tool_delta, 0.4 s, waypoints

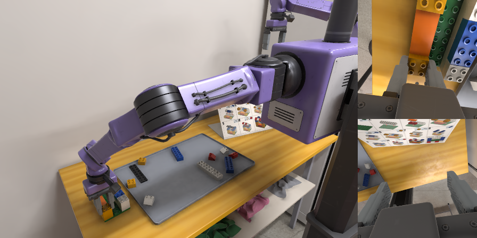R 471 165 1189, 0 100 0, 88 0 47, 94. L -257 591 565, 0 100 -1, 79 0 62, 31. Base. Camera 640, -1 43 90, 100 2 0

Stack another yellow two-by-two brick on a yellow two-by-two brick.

R501499500 L500500501500500500514 B500500500
